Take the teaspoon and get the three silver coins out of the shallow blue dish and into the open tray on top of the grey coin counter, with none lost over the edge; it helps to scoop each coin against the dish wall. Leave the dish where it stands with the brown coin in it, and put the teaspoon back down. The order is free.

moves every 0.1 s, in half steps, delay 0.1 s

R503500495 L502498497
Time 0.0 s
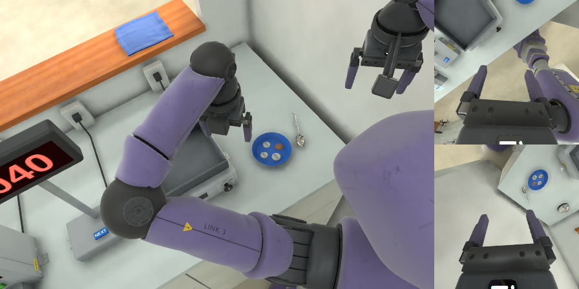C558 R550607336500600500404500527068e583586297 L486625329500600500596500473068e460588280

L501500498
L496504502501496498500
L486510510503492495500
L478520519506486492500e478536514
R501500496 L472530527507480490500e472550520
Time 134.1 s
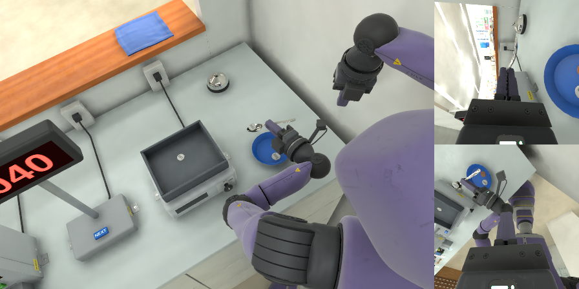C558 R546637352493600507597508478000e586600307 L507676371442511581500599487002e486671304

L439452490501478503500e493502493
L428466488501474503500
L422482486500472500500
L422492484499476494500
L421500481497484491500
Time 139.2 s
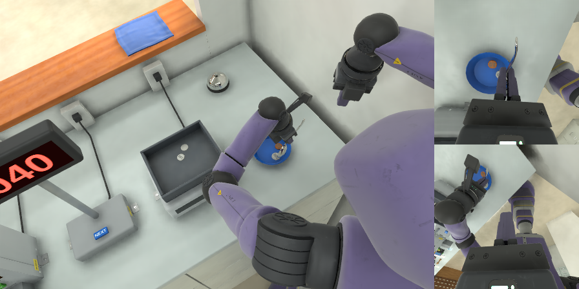C558 R546637352493600507597508478000e586600306 L523691364527596512553496415002e477657314

L499520502494498494500
L498520499
L499516497
L502510497
L502506497
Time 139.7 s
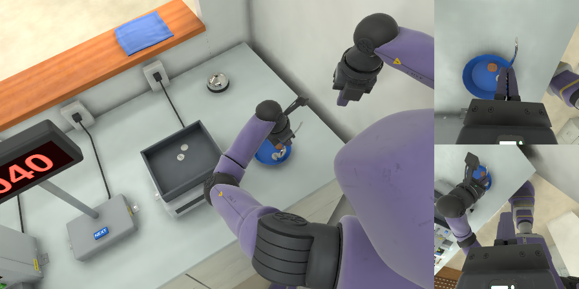C558 R546637352493600507597508478000e586600306 L523696365530595510553492416002e478659313

L498502499503500502500
R501502496 L495498504506500506500
R495522497500504500500 L492496509507500507500
R487548501500510500500 L488498514508500506500
R477568506506514506500 L486498517508500506500
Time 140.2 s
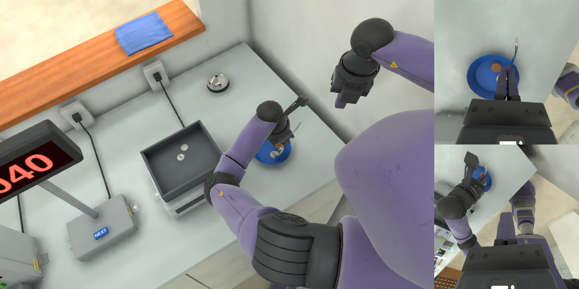C558 R545641352493600507597508476000e586601307 L521697367526596514553498415002e478659313

R468580508513516513500 L484498516507498504500
R464584507517518518500 L484496516505498503500
R460584509519518522500 L486496517
R456582509519518525500 L486498517
R456580509519518525500 L486498517
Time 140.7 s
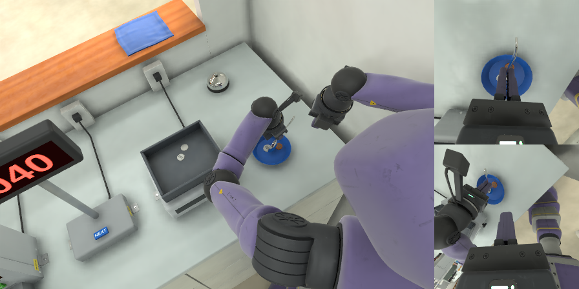C558 R535664356481596521589526463000e588610310 L517697372523596517554502416002e478657314

R456578509521516526500 L491498511
R457580510520516528500 L495498504
R459580511519516529500 L498496503500490500500
R462580510519516529500 L499496502500480500500
R468574508517512528500 L499496502500476500500
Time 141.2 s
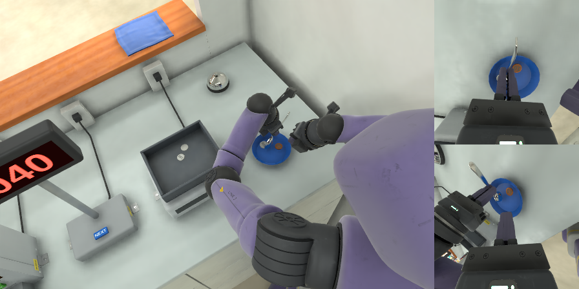C558 R522687360463583541572554456000e585624312 L514697376522596519559502419002e479656316

R477562506517510526500e489582488 L498496503500478500500
R486546503514508519500e493572486 L499498502500486500500
R494530501508506513500
R498514499
hold
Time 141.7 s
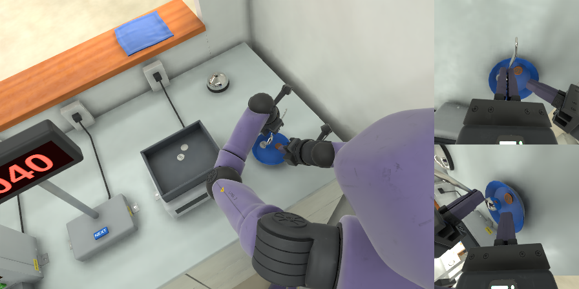C558 R517701362452571552557570458000e582642309 L514697377520596521569502427002e480657316

R503498495502500501500
hold
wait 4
R501496496
hold
hold
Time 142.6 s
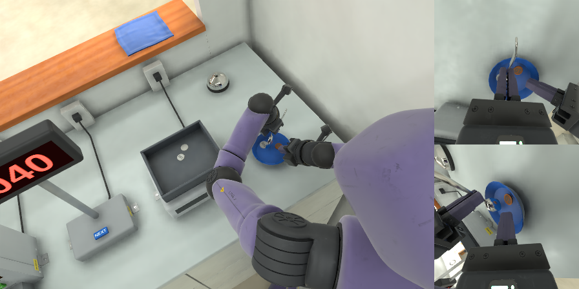C558 R517701362452570553557571458000e582643309 L514697377520596521569502427002e480657316

hold
R502502494
R499510494
R499514494
R501512496
R502510494
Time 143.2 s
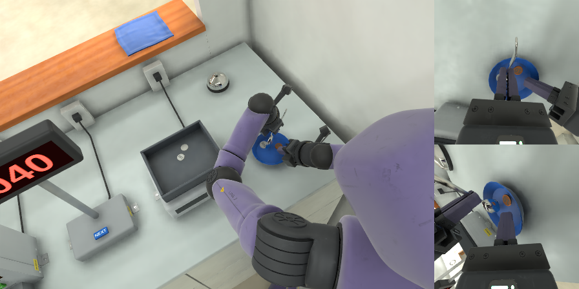C558 R516703363452570553557571458000e580644308 L514697377520596521569502427002e480657316

R503506495
R503502495
R503502492
R503502492
R502502494
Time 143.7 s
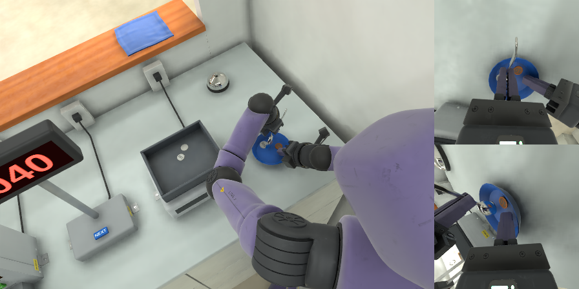C558 R516705363452570553557571458000e579646307 L514697377520596521569502427002e480657316

R502502494
R503504492
hold
hold
hold
L501500498
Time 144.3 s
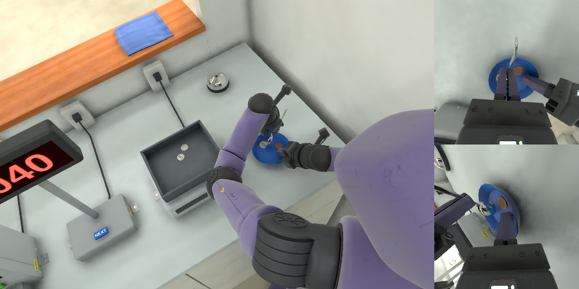C558 R516705363451570553557571458000e579646307 L514697377520596521569502427002e480657316

L503502499
R503502492
L501500498
L500500500
L498498499
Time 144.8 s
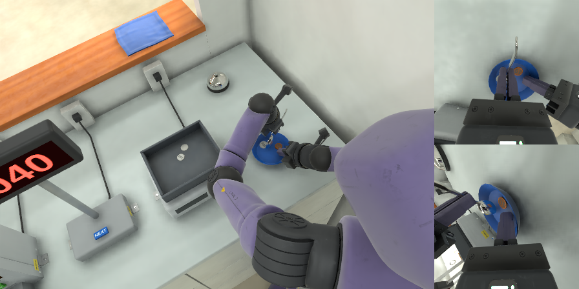C558 R516705363451570553557571458000e579646307 L514697377520596521569502427002e480657316

L498498499
L497498498
L498500499
L500500500
L502498501
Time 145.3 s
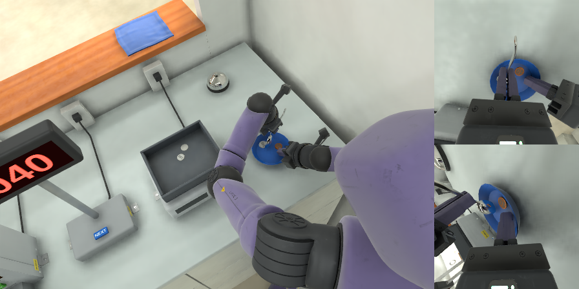C558 R516705363451570553557571458000e579646307 L513697378520596521569502427002e480657316

L503498502
L500498500
L496498495
L493498493
L493500493
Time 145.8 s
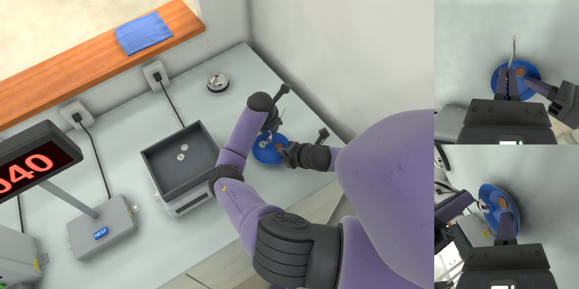C558 R516705363451569553557571458000e579646307 L513697378520596521569502427002e481657316

hold
L503498499
L506498502
L504498501
hold
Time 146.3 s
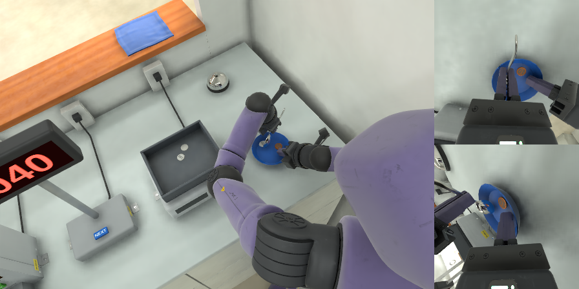C558 R516705363452570553557571458000e579646307 L512697378520596521569502427002e481656316

hold
L499496494504500498500
R503500492 L496494495506500494500
R503494492 L496496495502500497500
R504488493 L499500494498502503500
